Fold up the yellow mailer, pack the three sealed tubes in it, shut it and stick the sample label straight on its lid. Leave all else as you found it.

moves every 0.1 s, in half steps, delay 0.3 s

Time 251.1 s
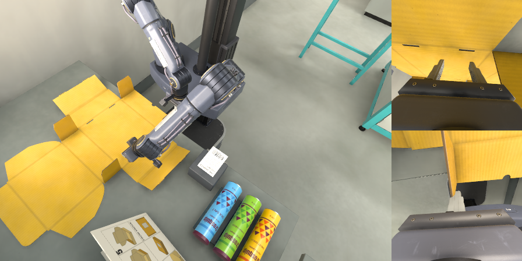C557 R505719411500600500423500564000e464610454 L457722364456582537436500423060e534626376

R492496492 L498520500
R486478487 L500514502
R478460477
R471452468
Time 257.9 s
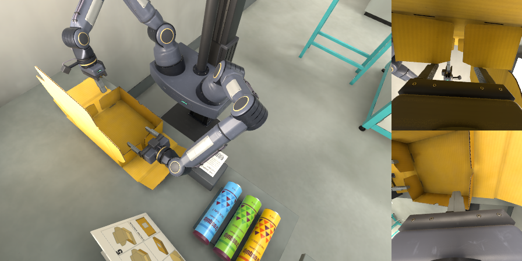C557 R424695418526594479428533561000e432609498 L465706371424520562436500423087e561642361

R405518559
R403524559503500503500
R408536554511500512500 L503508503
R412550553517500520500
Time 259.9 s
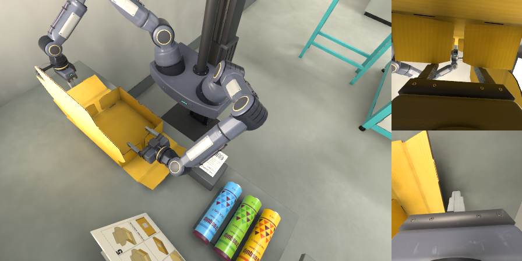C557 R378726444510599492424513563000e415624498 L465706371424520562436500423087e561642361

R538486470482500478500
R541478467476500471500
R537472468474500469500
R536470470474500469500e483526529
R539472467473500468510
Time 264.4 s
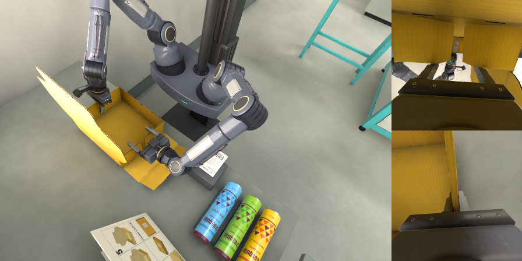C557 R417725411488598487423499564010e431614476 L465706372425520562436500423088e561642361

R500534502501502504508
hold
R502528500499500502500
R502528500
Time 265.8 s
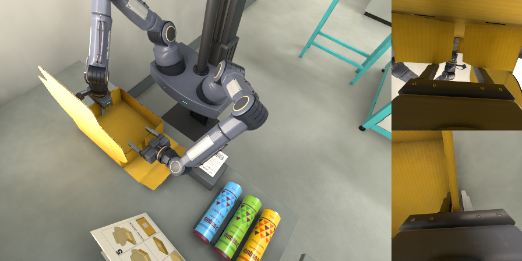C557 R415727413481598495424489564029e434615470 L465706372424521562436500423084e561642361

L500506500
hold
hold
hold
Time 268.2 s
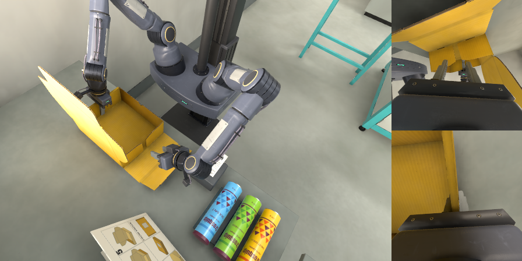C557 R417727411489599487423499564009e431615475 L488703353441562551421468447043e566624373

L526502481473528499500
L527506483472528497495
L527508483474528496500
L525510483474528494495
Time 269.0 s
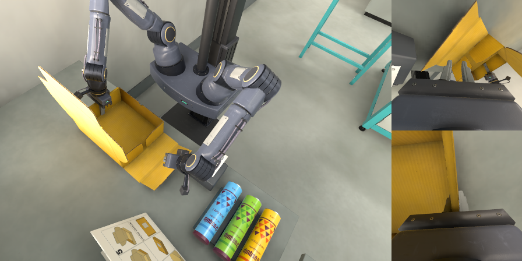C557 R417727411489599487423499563009e431615475 L499704344460581543410457498022e566622374

L523516484473526490500
L523516484475528490497
L520518483475528490500e499498502
L520522483473528490492
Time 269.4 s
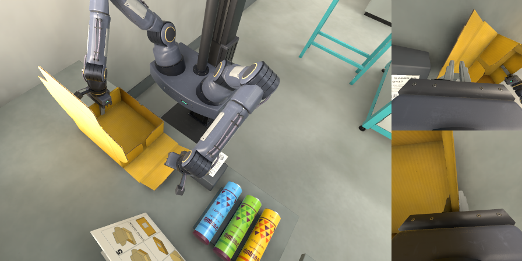C557 R417727411489599487423499563009e431615475 L503707340473590533410464524011e564620376

L521528484473526490500
L517536485475526492500
L507560494483522496500
L495576505490514500500
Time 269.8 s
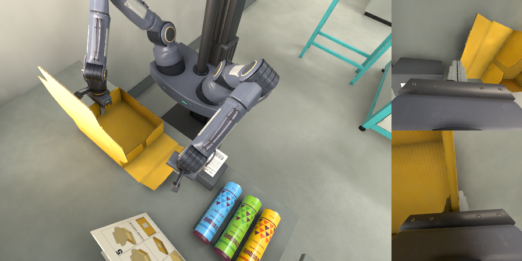C557 R417727411489599487423499563009e431615475 L508712337485597520415477547000e564619377

L494556508
L499520502
L500500502500500500500
L500498502
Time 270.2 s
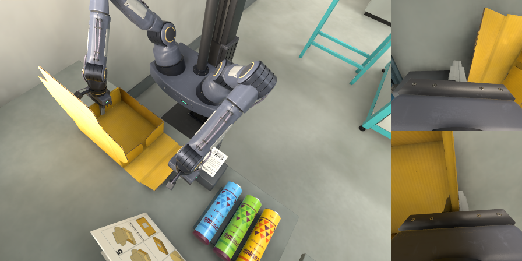C557 R417727411489599487423499563009e431615475 L509723335490599509423487562000e562621375

L497498503
L480494517506500509500
L463490534515500519500
L462484536521500526500
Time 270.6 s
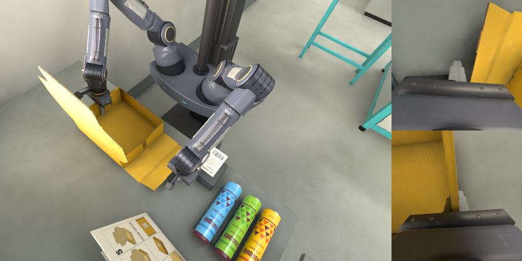C557 R417727411489599487423499563009e431615475 L509726335490599508423487563000e561622374

L463478534524500529500
L464476530524500529500
L464478530526500531510
L463480532526500531506
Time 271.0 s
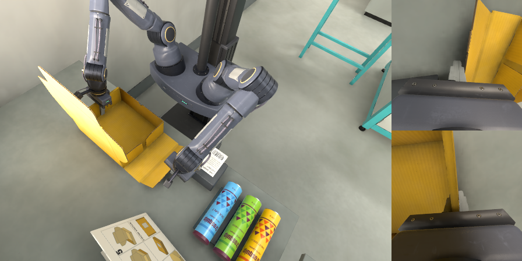C557 R417727411489599487423499563009e431615475 L502724341476595519426469560000e564623373

L459478535524500529522
L459466535519500526500
L461456534516500521540
L460456537512500516540
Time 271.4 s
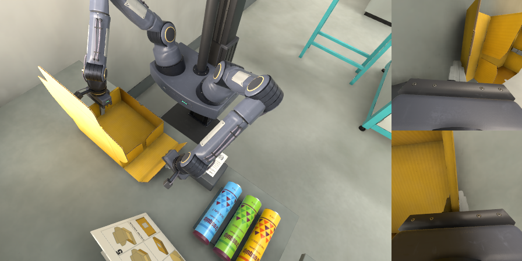C557 R417727411489599487423499563009e431615475 L494719347457583536436444552000e570628370

L456464540508502508540
L452470541503502503540
L453476543498500500540
L452480541495500497532
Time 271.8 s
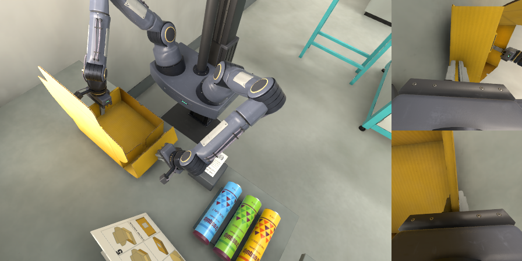C557 R417727411489599487423499563009e431615475 L486711354446572544444431546014e572630369

L452486541494500493527
L452496541489500488500
L456504538484500487500
L468516529479500483500
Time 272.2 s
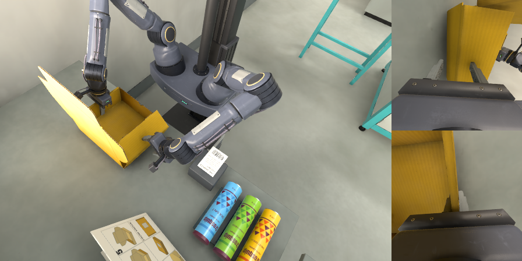C557 R417727411489599487423499563009e431615475 L477706362447573543444431546072e568626371

L480522517474500478495
L488522511469498477500
L495518505467498475488e452472533
L500518502469498475500
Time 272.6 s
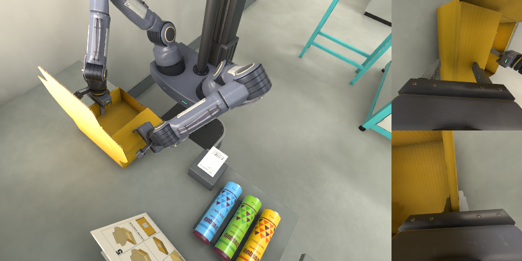C557 R417727411489599487423499563009e431615475 L469708368455583534437444554077e559621375

L504516499469498475493
L502516501469496475500
L502518501469496475491
L504528501469496475500
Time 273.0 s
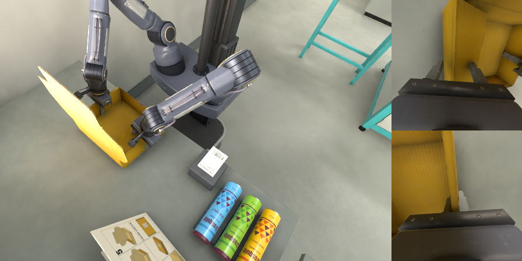C557 R417727411489599487423499563009e431615475 L467712369470594514429468562059e549616381

L506534499471494476491
L507540496477496483500
L507540496487498491483
L509532496
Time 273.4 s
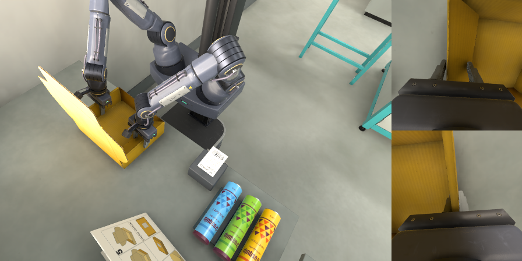C557 R417727411489599487423499563009e431615475 L467716370486599492423495564044e538612389

L506528499502500500490
L506526499502500501490
L507518496502502501490
L508514498502502501490
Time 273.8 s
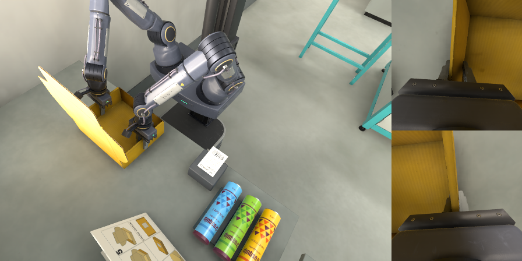C557 R417727411489599487423499563009e431615474 L469721368491598484422503563026e531612393

L509512496500500500482
L506512499
hold
hold
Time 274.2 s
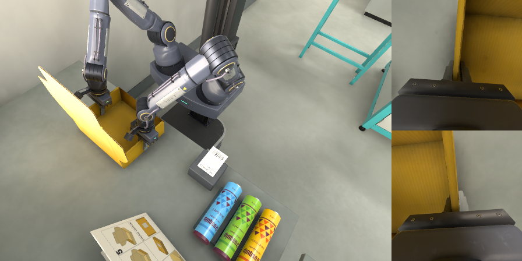C557 R417727411489599487423499563009e431615475 L470723367489598486423500563012e532613390

hold
hold
hold
hold
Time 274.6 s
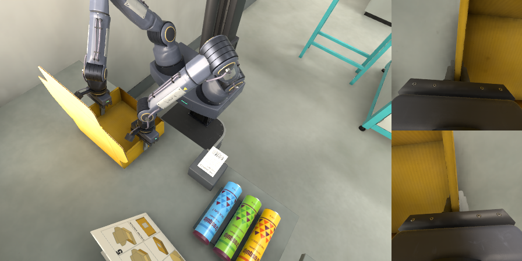C557 R417727411489599487423499563009e431615474 L470724367489598486422500563008e532613390

L500520502499500496508
L500528502497500495500
L500536502
L500538502499500494508
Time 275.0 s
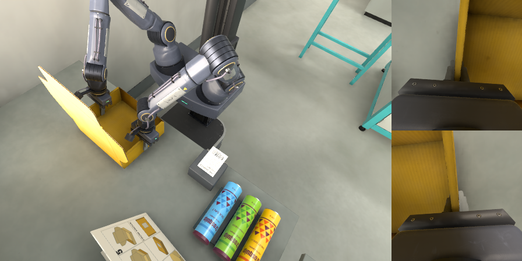C557 R417727411489599487423499563009e431615474 L470724367489598486422500563008e532613390

L503534503499500496500
L501538504
hold
L500534502498500499508
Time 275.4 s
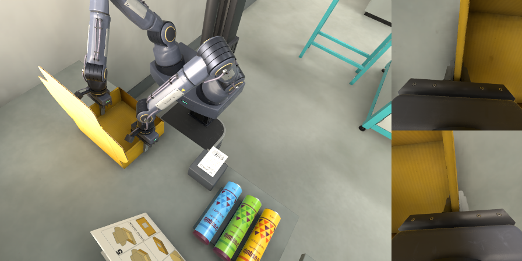C557 R417727411489599487423499563009e431615474 L470726367490598486422502563010e530614390

hold
hold
L502532500494500500516
L503532497491500496533
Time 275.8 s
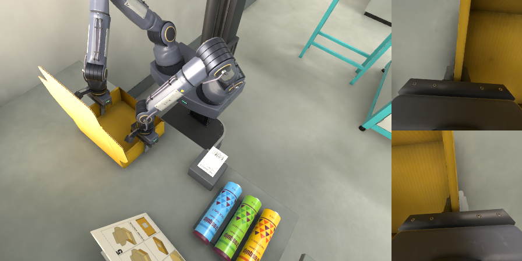C557 R417727411489599487423499563009e431615474 L471727367492599486422502563011e529615390

L510532491484498487500
L516532488481496480506
L512530489482496484500
hold
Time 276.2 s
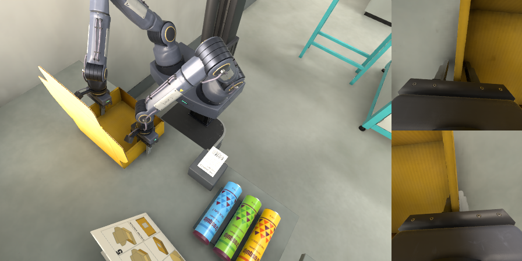C557 R417727411489599487423499563009e431615474 L471727367494599485422505563044e529615390

hold
L503532497
hold
hold
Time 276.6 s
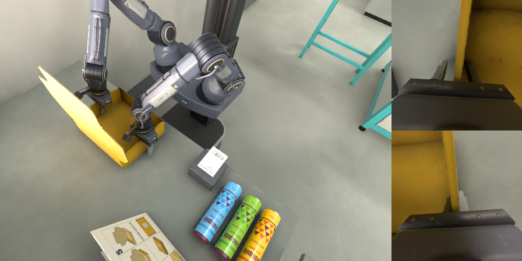C557 R417727411489599487423499563009e431615474 L473727366502598478423515561045e524615394

hold
hold
hold
R500504500500502500518 L498512500501500506500
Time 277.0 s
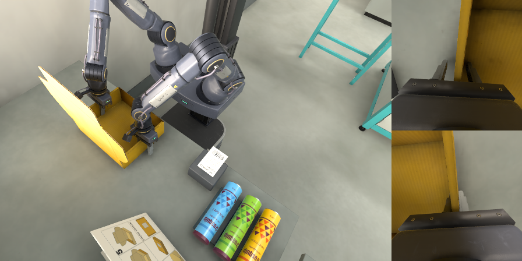C557 R417727411489599487423499563009e431615474 L473727366502598478423515561045e524615394

R500500500500502500522 L493494504508502515500
L490488502506502517500
R500498500498500500522 L493486504505502513500
L496488507504502509500
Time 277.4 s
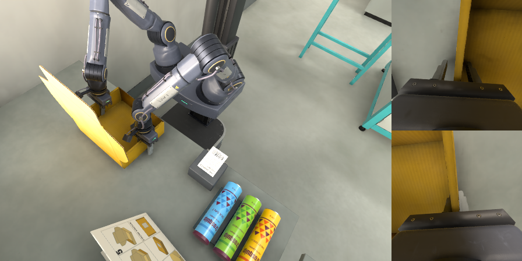C557 R417727411489599487423499563009e431615474 L472727366499598481422511562045e525615393

R503492503500500500504 L498484507504500507500
R506460507 L502458510
R511422512500500500505 L509428512500500502500
R513402517 L514412515
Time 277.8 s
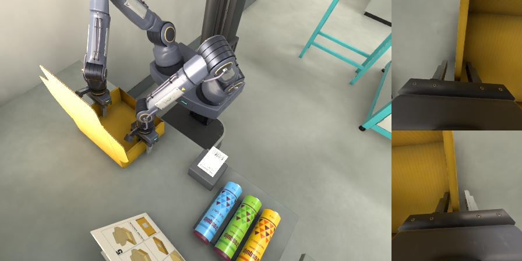C557 R417726411489598487423500563040e431614475 L471724367491599486423502563045e531613391

R514404521503500497510 L518414516504500499510
R508410533510500491500 L531418515511500493500
R506418542515500486500 L543424514516500488500
R504450532 L531454509512500489500
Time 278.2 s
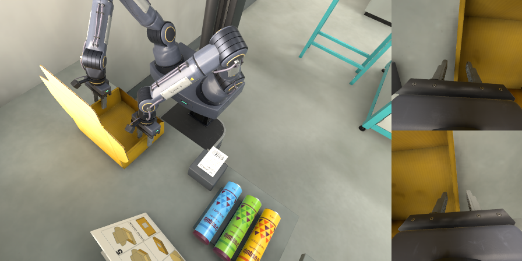C557 R418710414488598487423499564052e436609483 L472710369489598486423500563045e539608395

R501484514505500497500 L511484503
L502500501
hold
hold
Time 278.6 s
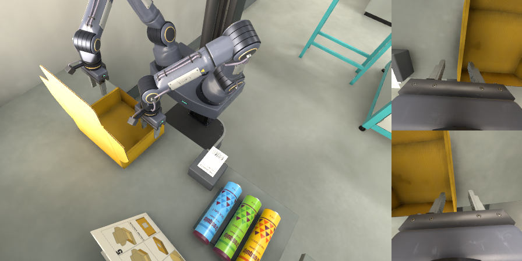C557 R420697420495600494423500563055e440604492 L479697371495600494423500563055e548604398

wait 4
R500500502 L504502499
hold
R500500502
hold
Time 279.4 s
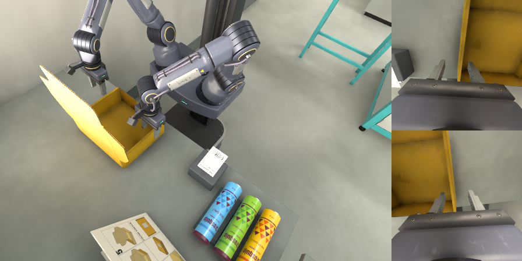C557 R419697420495600495423500563055e439605492 L479697371496600494423500563055e548604398

hold
B500504500
B500517500
B500533500
B499545499
B499547499
